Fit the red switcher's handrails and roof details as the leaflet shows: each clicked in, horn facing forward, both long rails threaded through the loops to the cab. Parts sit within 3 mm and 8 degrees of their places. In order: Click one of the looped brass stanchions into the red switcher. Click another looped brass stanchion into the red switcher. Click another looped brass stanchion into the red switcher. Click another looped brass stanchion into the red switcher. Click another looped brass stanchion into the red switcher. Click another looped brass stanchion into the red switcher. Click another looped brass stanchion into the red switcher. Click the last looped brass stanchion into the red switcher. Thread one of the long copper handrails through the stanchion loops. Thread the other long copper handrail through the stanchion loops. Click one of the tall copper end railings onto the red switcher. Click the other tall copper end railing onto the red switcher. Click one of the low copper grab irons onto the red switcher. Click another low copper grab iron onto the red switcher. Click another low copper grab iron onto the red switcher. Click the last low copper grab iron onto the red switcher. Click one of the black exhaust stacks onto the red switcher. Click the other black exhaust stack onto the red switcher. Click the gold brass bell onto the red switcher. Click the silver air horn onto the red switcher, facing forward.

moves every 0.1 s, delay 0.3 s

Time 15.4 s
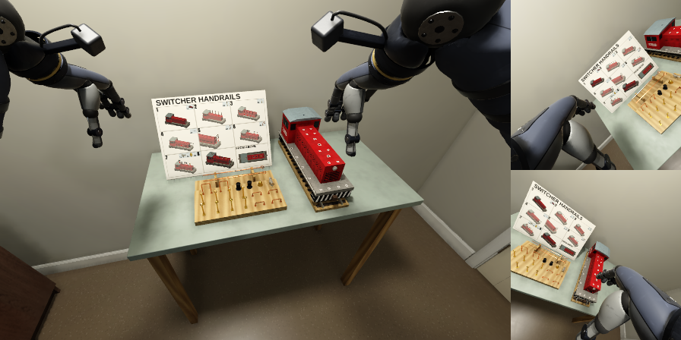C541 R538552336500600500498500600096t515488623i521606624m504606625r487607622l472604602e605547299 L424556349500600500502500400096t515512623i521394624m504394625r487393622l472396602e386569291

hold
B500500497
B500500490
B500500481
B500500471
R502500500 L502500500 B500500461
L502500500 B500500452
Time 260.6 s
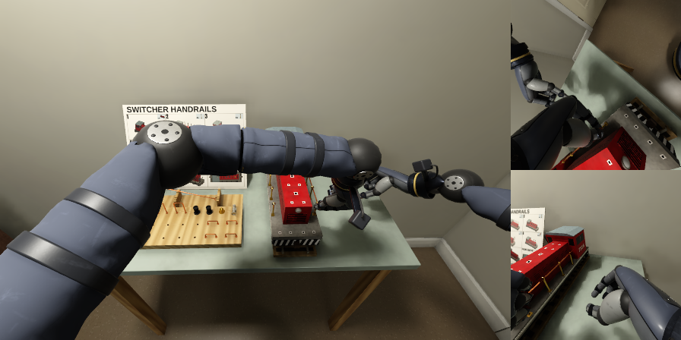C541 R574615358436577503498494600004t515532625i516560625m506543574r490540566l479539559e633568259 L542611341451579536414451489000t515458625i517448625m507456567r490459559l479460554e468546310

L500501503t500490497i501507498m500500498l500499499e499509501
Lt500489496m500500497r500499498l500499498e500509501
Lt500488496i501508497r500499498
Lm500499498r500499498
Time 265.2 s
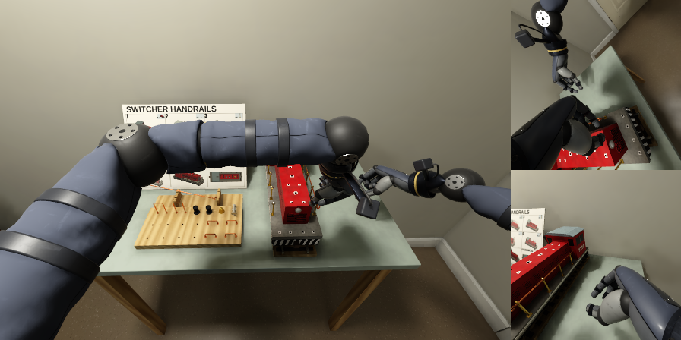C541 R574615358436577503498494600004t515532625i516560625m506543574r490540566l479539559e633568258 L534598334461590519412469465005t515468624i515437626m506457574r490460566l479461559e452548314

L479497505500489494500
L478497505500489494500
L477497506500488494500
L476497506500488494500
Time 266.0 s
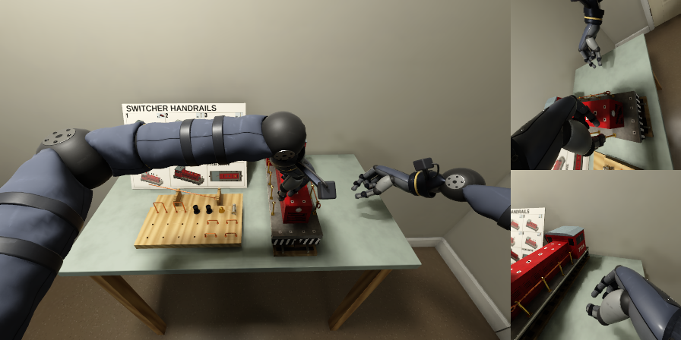C541 R574615358436577503498494600004t515532625i516560625m506543574r490540566l479539559e633568258 L515596338474596508424485436006t515468624i515437626m506457574r490460566l479461559e429551313

L472502511501487494500e473507492
L469507515502487495500
L467509518503487496500
L466509518503487496500
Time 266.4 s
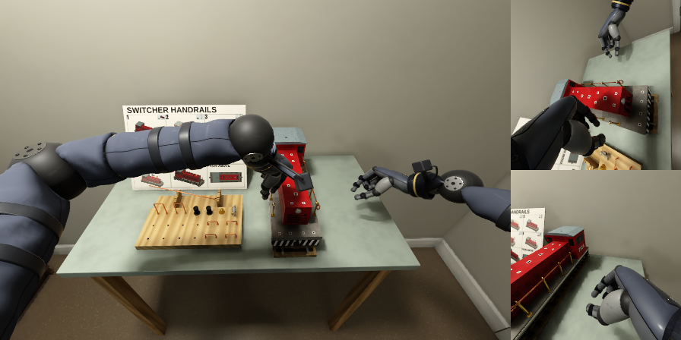C541 R574616358436577503498494600004t515532625i516560625m506543574r490540566l479539559e633568258 L503597343483598505439493421004t515467625i515439626m506457574r490460566l479461559e417556311

L466509518503487495500
L467510518503487495500
L467510518503488496500
L467509517503488496500
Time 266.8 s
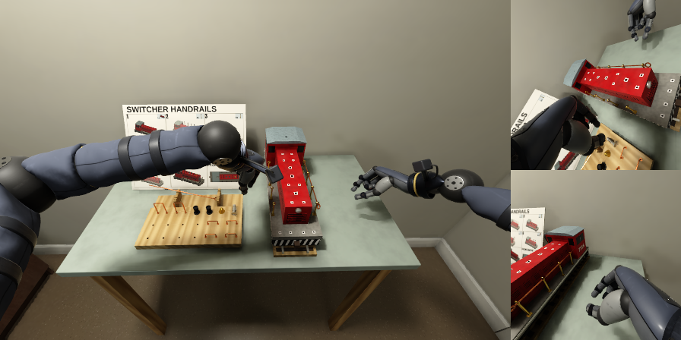C541 R574616358436577503498494600004t515532625i516560625m506543574r490540566l479539559e633568258 L490600349488599506453500412004t515467624i515439626m506457574r490460566l479461559e406560306

L468509516503488496500e480505487
L469509516503488496500e481504487
L470508516504488496500
L470509515503488496500
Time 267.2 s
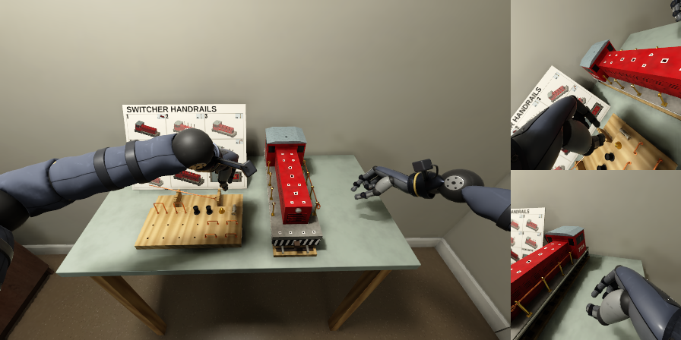C541 R574615358436577503498494600004t515532625i516560625m506543574r490540566l479539559e633568258 L475605358494599509472507404004t515467624i515439626m506457574r490460566l479461559e396563300

L472513514502490496500
L475515514502492497500
L477518514502493499500
L479519513502494499500
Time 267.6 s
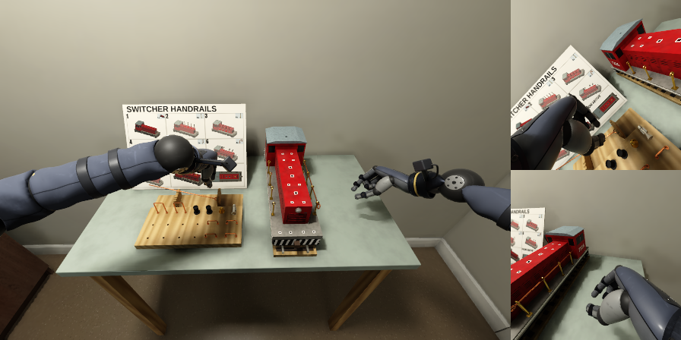C541 R574615358436577503498494600004t515532625i516560625m506543574r490540566l479539559e633568258 L464609364498599512487511402004t515467624i515439626m506457574r490460566l479461559e390567295

L480519511502494499500
L481517511502495499500
L482516511502495499500e496504495
L483516509502495499500
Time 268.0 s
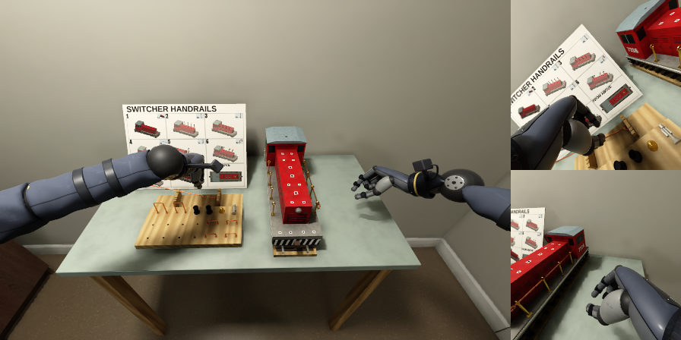C541 R574615358436577503498494600004t515532625i516560625m506543574r490540566l479539559e633568258 L454617370499599514497514401004t515467624i515439626m506457574r490460566l479461559e387571292

L485515508502496499500
L488514507501497500500
L493514504
L498515501
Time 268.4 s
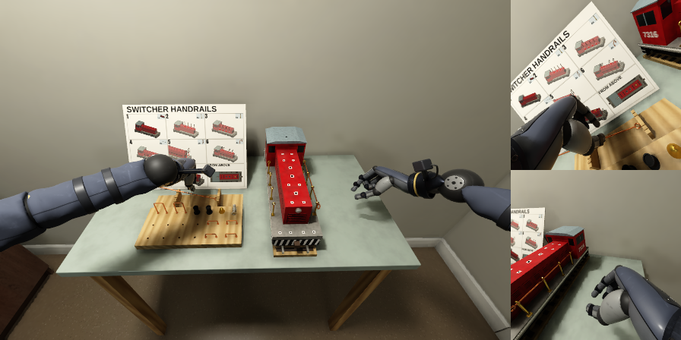C541 R574616358436577503498494600004t515532625i516560625m506543574r490540566l479539559e633568258 L447624374499599517504517401004t515467624i515439626m506457574r490460566l479461559e386574290

L500514500
L500512500
L500506500
L500502500
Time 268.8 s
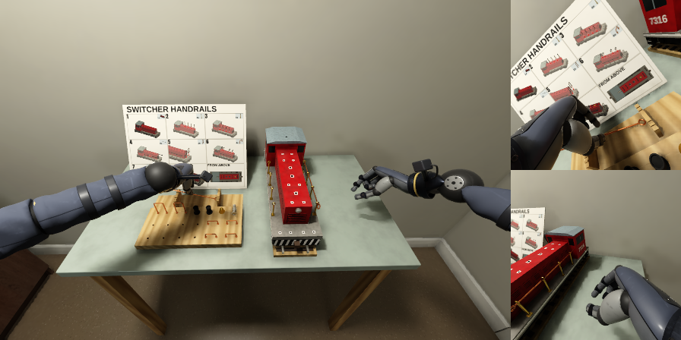C541 R574616358436577503498494600004t515532625i516560625m506543574r490540566l479539559e633568258 L445630375499599517505517402004t515467624i515439626m506457574r490460566l479461559e386576289

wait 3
L500503501
L500506501
L500507501
L500506501
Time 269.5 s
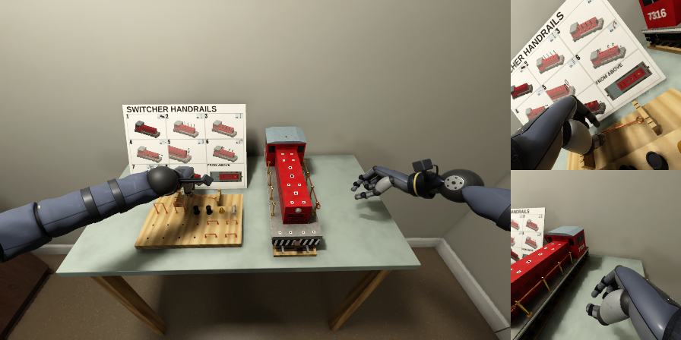C541 R574616358436577503498494600004t515532625i516560625m506543574r490540566l479539559e633568258 L445632375499599517505517402004t515467624i515439626m506457574r490460566l479461559e387578289

L500505500
L500504499
L500503500
hold
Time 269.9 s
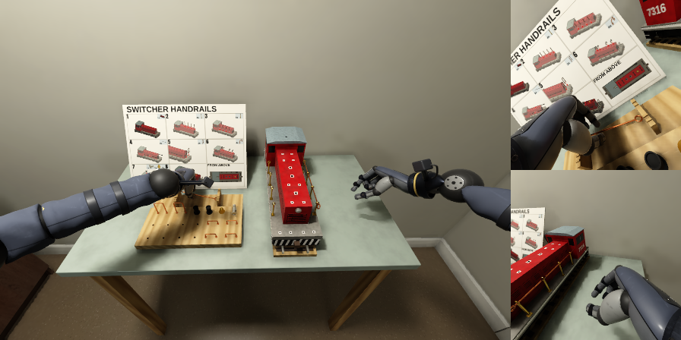C541 R574616358436577503498494600004t515532625i516560625m506543574r490540566l479539559e633568258 L445635376499599517505517402004t515467624i515439626m506457574r490460566l479461559e387579289

hold
Lt500496500i501505500
Lt500495500i501506500
Lt500495500i501506500
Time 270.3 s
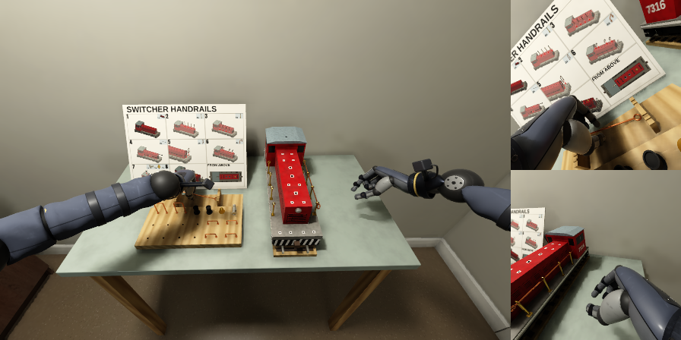C541 R574616358436577503498494600004t515532625i516560625m506543574r490540566l479539559e633568258 L445636376499599517505517402004t515467624i515439626m506457574r490460566l479461559e388579289

Lt500495500i501506500
Lt500495500
hold
Lt500496498i500506498m500500499r500500499l500500499
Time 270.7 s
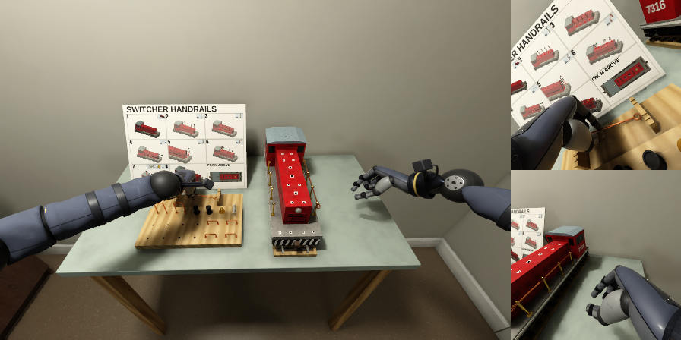C541 R574616358436577503498494600004t515532625i516560625m506543574r490540566l479539559e633568258 L445636376499599517505517402000t515461625i517446626m506457574r490460566l479461559e388579289

Lt501495497i501507497m500500497r500500497l500500497
Lt500493497i501508497
Li501506498m500500497r500500497l501500497
Lm500500497r500500497
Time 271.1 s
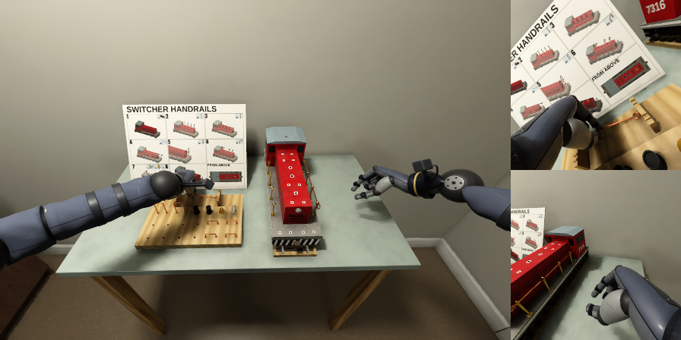C541 R574616358436577503498494600004t515532625i516560625m506543574r490540566l479539559e633568258 L445636376499599517505517402000t515460624i517449625m506457572r490460564l479461557e388579289

Lm500500497r500500497l500499498
hold
Lt501494498m500499498r500499498l500499499
L499499500
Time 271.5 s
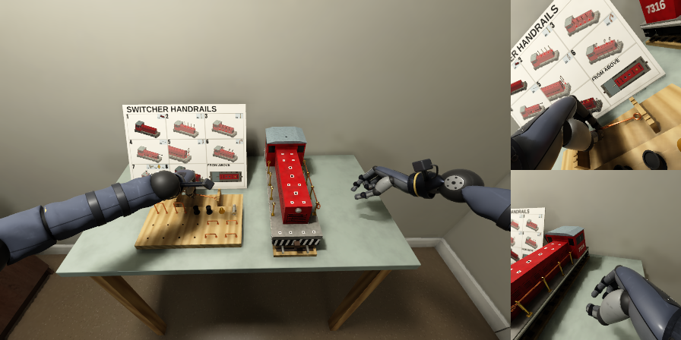C541 R574616358436577503498494600004t515532625i516560625m506543574r490540566l479539559e633568258 L445636376499599517505517402000t515460624i517449625m506457569r490460561l479460555e388579289

L499498500
L499497500
L499496500
L498495500
L498495500
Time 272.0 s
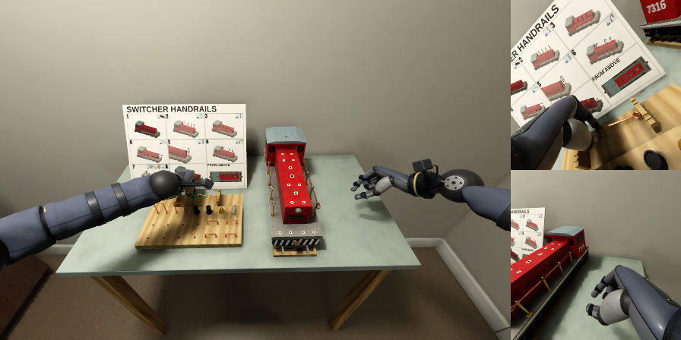C541 R574616358436577503498494600004t515532625i516560625m506543574r490540566l479539559e633568258 L445635376499599517505517402000t515460624i517449625m506456567r490459560l479459554e387579289

L498495500
L499495500
L499495500
L500496500e499495501
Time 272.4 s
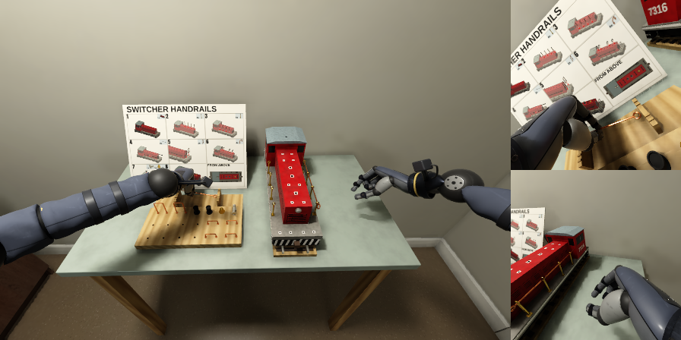C541 R574616358436577503498494600004t515532625i516560625m506543574r490540566l479539559e633568258 L444633376499599517505517402000t515460624i517449625m506456567r490459560l479459554e387578289

hold
L500499500
hold
Lt502494499m500500499r500499499
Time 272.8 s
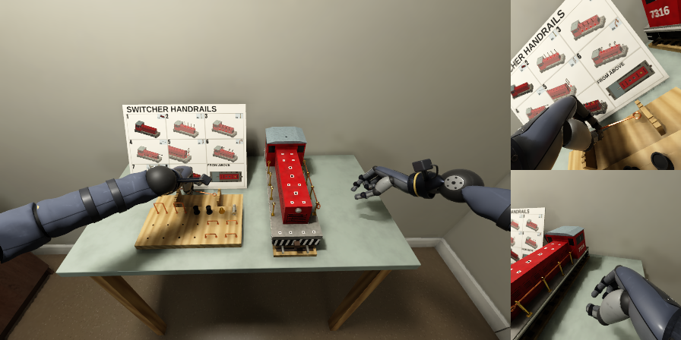C541 R574616358436577503498494600004t515532625i516560625m506543574r490540566l479539559e633568258 L444632376499599517505517402000t515460624i517449625m506456567r490459560l479459554e386577289

hold
hold
hold
L501498500
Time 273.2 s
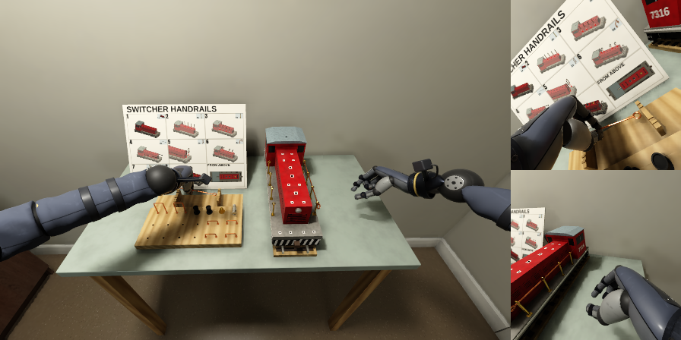C541 R574616358436577503498494600004t515532625i516560625m506543574r490540566l479539559e633568258 L444632376499599517505517402000t515460624i517449625m506456567r490458559l479459554e386577289

L501496499
L501494499
L501493499501499499500
L504495498501498499500
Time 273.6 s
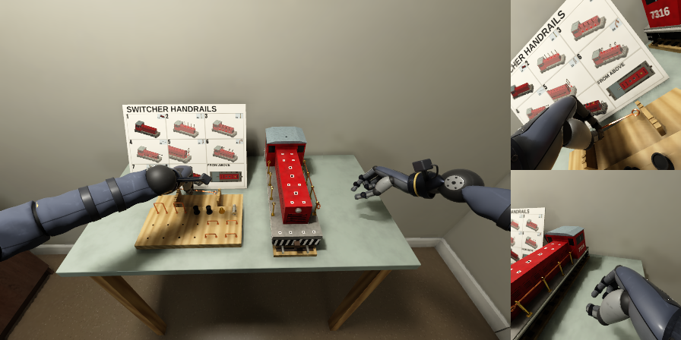C541 R574616358436577503498494600004t515532625i516560625m506543574r490540566l479539559e633568258 L444631376499599517505517402000t516460625i517449625m506456566r490458559l479459554e386576289

L508498497501496500500
L511500497502495501500
L511501497502495501500
L511501497502495500500
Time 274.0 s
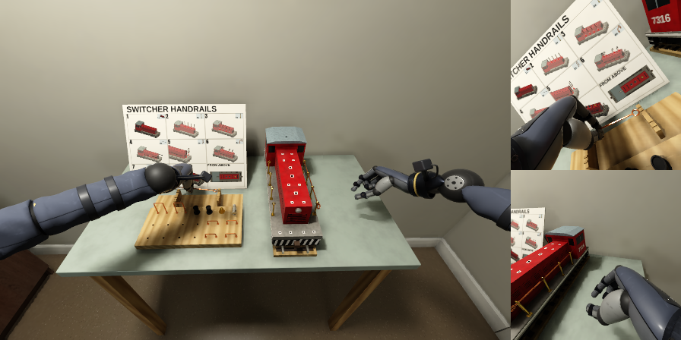C541 R574615358436577503498494600004t515532625i516560625m506543574r490540566l479539559e633568258 L445629375499598518507518402000t516460625i517449625m506456566r490458559l479459554e387577290

L511500497502495500500
L511500497502495500500
L511500497502495500500
L510500498502495501500
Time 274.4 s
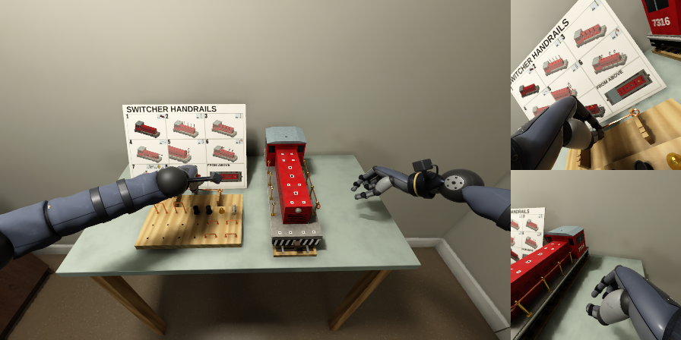C541 R574616358436577503498494600004t515532625i516560625m506543574r490540566l479539559e633568258 L450629374497598521515521403000t516460625i517449625m506456566r490458559l479459554e390579292

L510501498501496501500
L508504499
L506505500500499500500e505500504
L504504500
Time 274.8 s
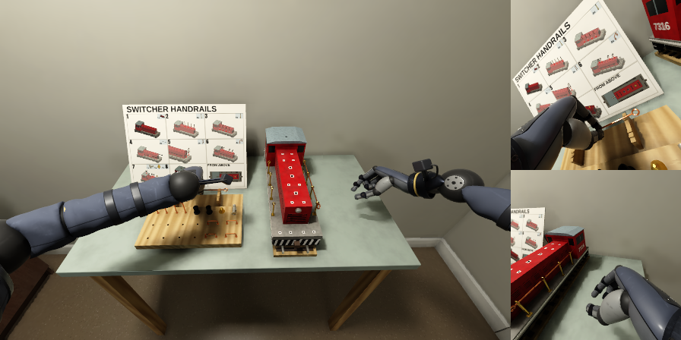C541 R574616358436577503498494600004t515532625i516560625m506543574r490540566l479539559e633568258 L455629373495597523522524405000t516460625i517449625m506456566r490458559l479459554e395581294

L503503500
L502504500
L501506500
L500506500
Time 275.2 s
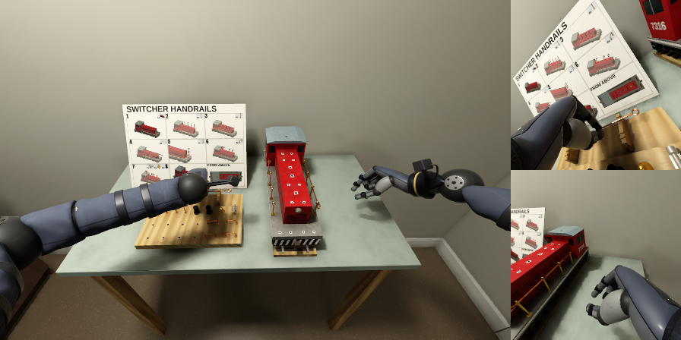C541 R574615358436577503498494600004t515532625i516560625m506543574r490540566l479539559e633568258 L457631373494597523523524406000t516460625i517449625m506456566r490458559l479459554e397581296

L499505500
L499504500t500493497
L500503500
L500502500
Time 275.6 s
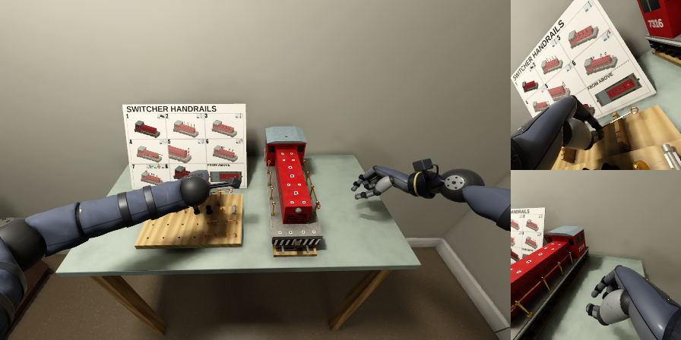C541 R574615358436577503498494600004t515532625i516560625m506543574r490540566l479539559e633568258 L458633373494597523523524406000t516459624i517449625m506456566r490458559l479459554e397583296

L500501500t500498500i500502499m500501502r500501502l500500501
Lt500501501i500499500m500501505r500500503l500500502
Lt500507501i499493501m500500506r500499503
Lt500510500i499489500m500500505r499500503l500500502
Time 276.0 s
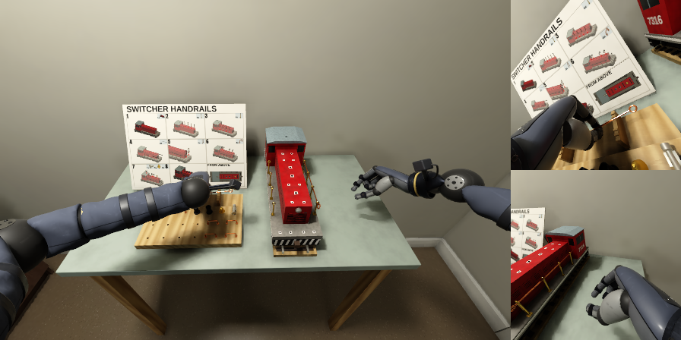C541 R574615358436577503498494600004t515532625i516560625m506543574r490540566l479539559e633568258 L458634373494597523523524406000t515457623i517450625m506456566r490458559l479459554e397583295

Lm500500503
Li499494500r500500502l500500502
Lm500500501r500500502
hold
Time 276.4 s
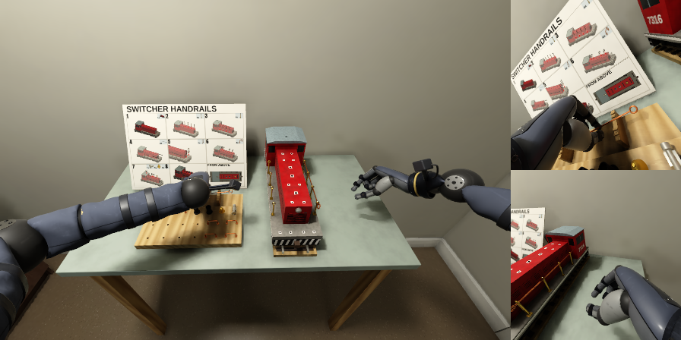C541 R574615358436577503498494600004t515532625i516560625m506543574r490540566l479539559e633568258 L457634373494597523523524406000t515465624i516442625m506456573r490458563l478459556e397583295

Lr500501501l500501501
hold
Lr500501501
L500496499l501501501
L500492499t500503500i500497500
L502488500
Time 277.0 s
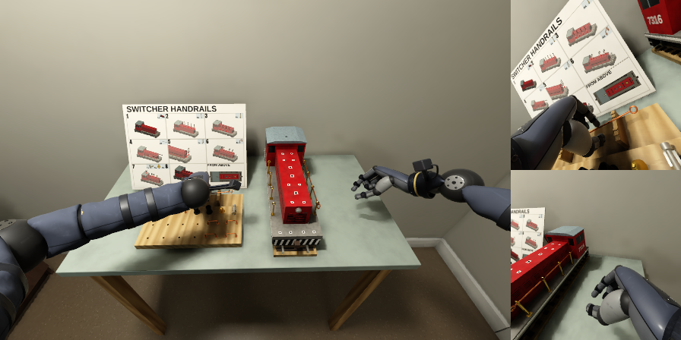C541 R574615358436577503498494600004t515532625i516560625m506543574r490540566l479539559e633568258 L457634373494597523523524406005t515468624i515439625m506456574r490459566l478460559e397583295

L504486501
L507490501498501500500
L510495501496501500500
L515496501495502500500
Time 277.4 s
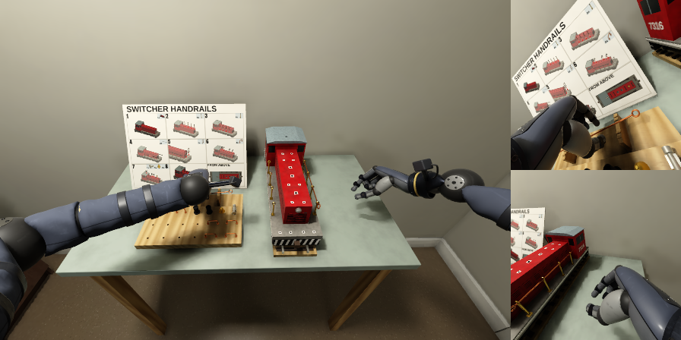C541 R574615358436577503498494600004t515532625i516560625m506543574r490540566l479539559e633568258 L459629373494597523523524406009t515471624i516436625m506456574r490460566l479461560e397582296

L519495501493502499500e514493511
L520496501492502499500e516492512
L521495502492503500500
L521495502492503500500
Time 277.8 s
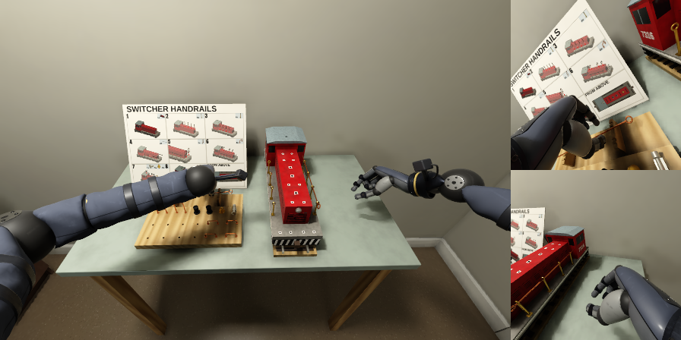C541 R574615358436577503498494600004t515532625i516560625m506543574r490540566l479539559e633568258 L466628373496599514521515403009t515471624i515436625m506456574r490460566l479461560e402580300

L520495502492502499500
L517496501493502499500
L512497500495501500500
L506499500
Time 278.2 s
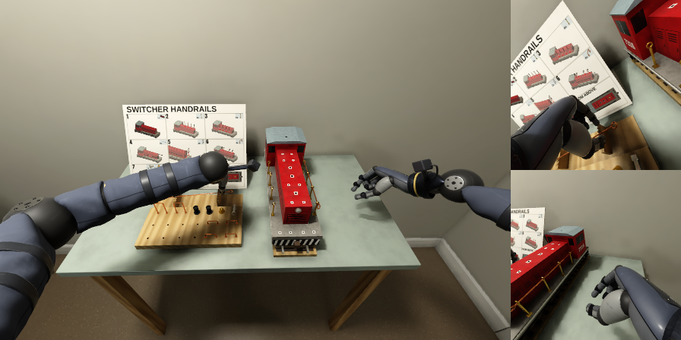C541 R574616358436577503498494600004t515532625i516560625m506543574r490540566l479539559e633568258 L473626374496600504517504402009t515471624i516436625m506456574r490460566l479461560e410578305

hold
hold
hold
L500500500500501500500
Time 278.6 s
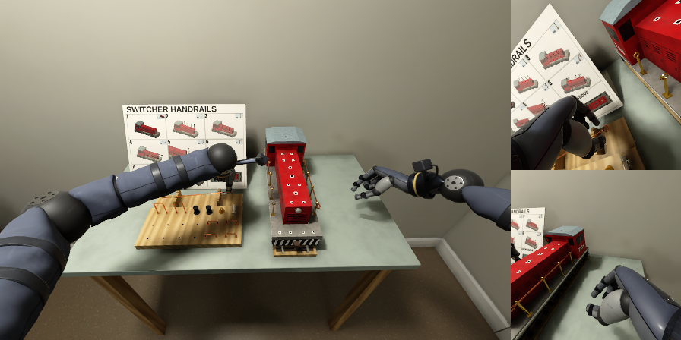C541 R574616358436577503498494600004t515532625i516560625m506543574r490540566l479539559e633568258 L477625374496600499516500401009t515471624i516436625m506456574r490460566l479461560e413577306

hold
hold
hold
hold
hold
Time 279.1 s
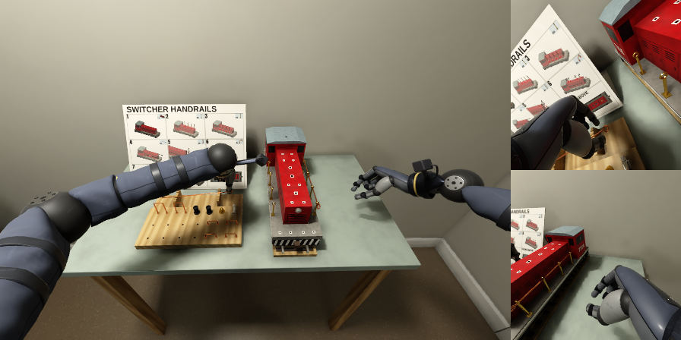C541 R574616358436577503498494600004t515532625i516560625m506543574r490540566l479539559e633568258 L477625374496600499516500401009t515471624i516436625m506456574r490460566l479461560e413577306

hold
L499500501
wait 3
L500500501498499500500t500503500i500497500
L501501502495499501500
L501501504492500501500
L501502505491500501500
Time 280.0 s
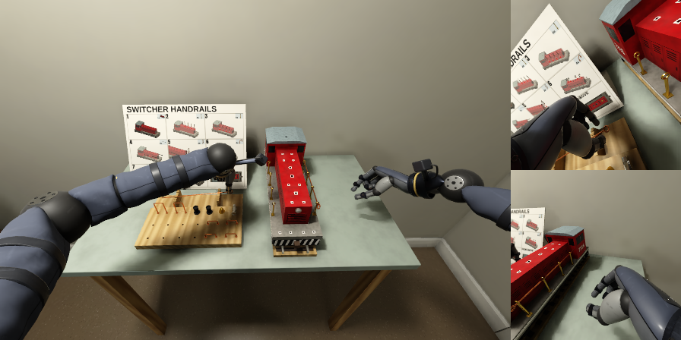C541 R574616358436577503498494600004t515532625i516560625m506543574r490540566l479539559e633568258 L477626374496600499516500401009t515471624i516436625m506456574r490460566l479461560e414577306

L501502506489499502500
L501503506488499502500
L502503507487500502500
L501504507487500502500
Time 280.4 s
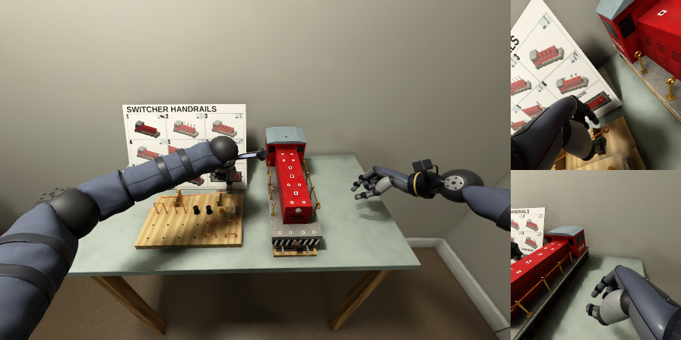C541 R574616358436577503498494600004t515532625i516560625m506543574r490540566l479539559e633568258 L477626376494599484517486403013t515473624i516433625m506456574r490460566l479461560e420575309

L502503507487499502500
L501504506487499503500
L501505505488500502500
L500506503491500502500
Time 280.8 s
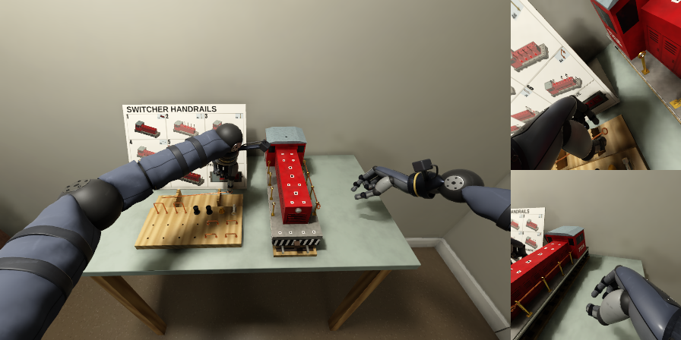C541 R574616358436577503498494600004t515532625i516560625m506543574r490540566l479539559e633568258 L477628378492593465519467407014t515473624i516433625m506456574r490460566l479461560e431573312

L500507499495500501500
L499508496
L498508496
L498506497
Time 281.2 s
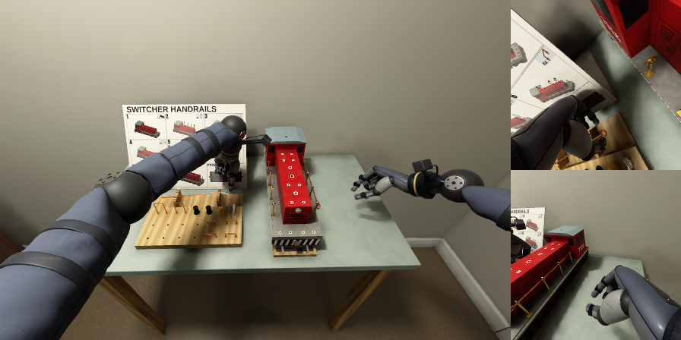C541 R574616358436577503498494600004t515532625i516560625m506543574r490540566l479539559e632568258 L478630378490587452520455413014t515473624i516433625m506456574r490460566l479461560e442572313

hold
hold
hold
hold
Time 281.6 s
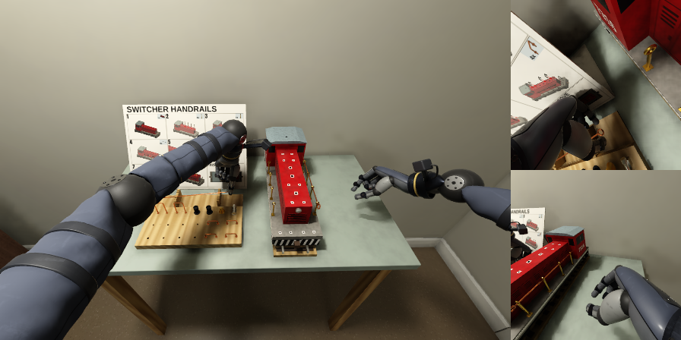C541 R574616358436577503498494600004t515532625i516560625m506543574r490540566l479539559e633568258 L477633377490587452520455413014t515473624i516433625m506456574r490460566l479461560e441573313

hold
L500499498t500499500i500501500
L501499497t500495499i500505499m500500498r500500498l500499498
Lt500496500i500504500m499500500r501500500l500499500
Li500503500m500500501r500500501
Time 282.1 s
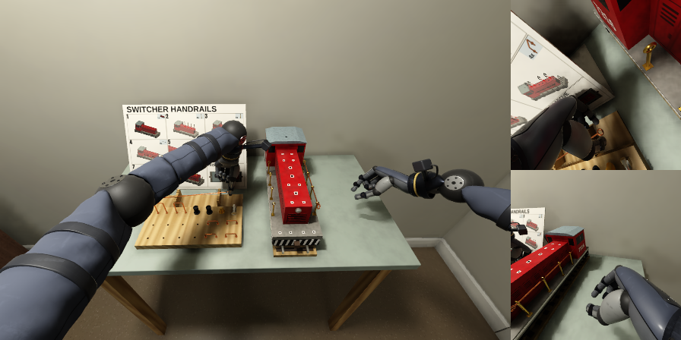C541 R574616358436577503498494600004t515532625i516560625m506543574r490540566l479539559e633568258 L477633377490587452520455413013t515473624i516433625m506456574r490460566l479461560e440573312

Lt500498501i500503501m500500501r500500501l500500501
hold
Lt500498500i500503499
Lt501494499i501507498m500500497r500500497l500500498
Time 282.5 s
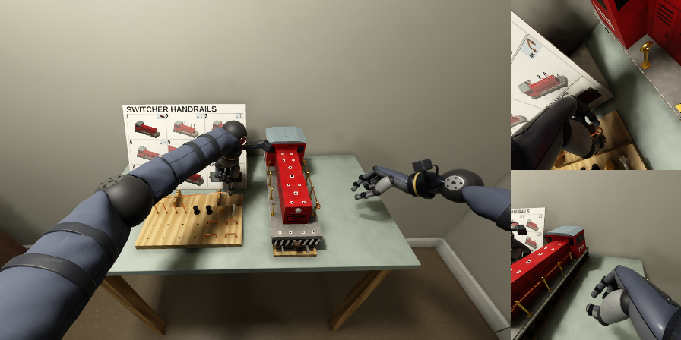C541 R574616358436577503498494600004t515532625i516560625m506543574r490540566l479539559e632568258 L477633376490587452520455413006t515469624i516438626m506456574r490460566l479460560e440574312

Lt500495500i501505500m499500500r500500499l500501500
Li500502501m500500501r500500501
Lt499497501i500502501
Lt499496500i500505500r500500501
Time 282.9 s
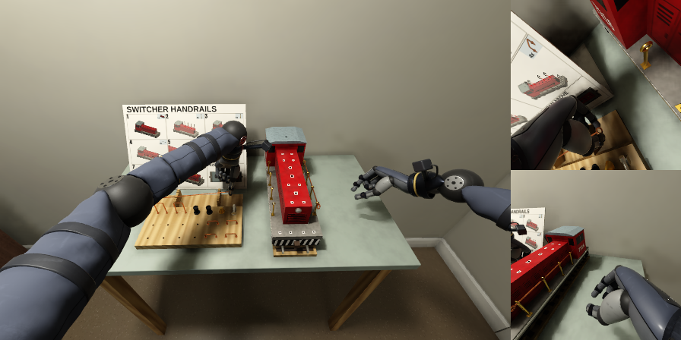C541 R574616358436577503498494600004t515532625i516560625m506543574r490540566l479539559e633568258 L477633376490587452520455413000t516464624i517444625m506457573r490460565l478461559e440574312

Lt500495500
Lt500497499i500503499
Lt501494498i501506498m500500498r500500498l501499499
Lt501492497i501507497m500500497r500500497l501499497
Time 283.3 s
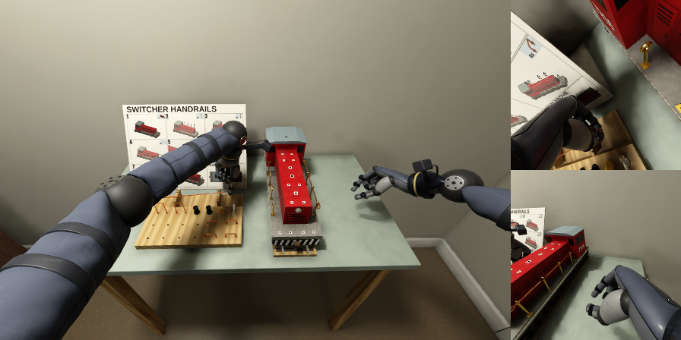C541 R574616358436577503498494600004t515532625i516560625m506543574r490540566l479539559e633568258 L478633376490587452520455413000t515461625i516447626m506456574r490460566l478461560e440574312

Lm500500497r500500497
Lm500500497r500500497l500500497
Li501507498m500500497r500500497
Lm500500497r500500497l500500498
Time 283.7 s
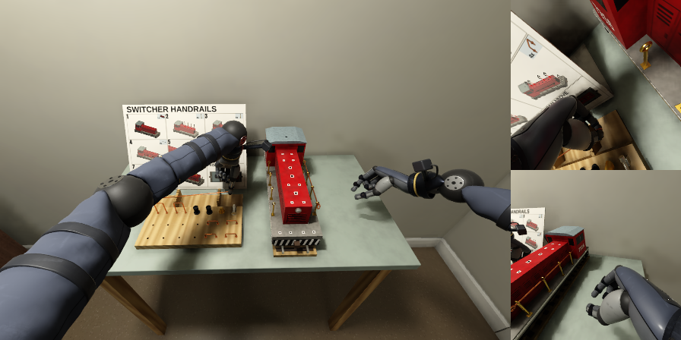C541 R574616358436577503498494600004t515532625i516560625m506543574r490540566l479539559e633568258 L478633376490587452520455413000t515459624i517448625m506456572r490460564l479460557e440574312

Lm500500497r500500497l500499498
hold
Lt501492498i502508497m500500497r500499498l500499498
L500499500502500500500t501491497i502509496m500500497r500499498l500499498
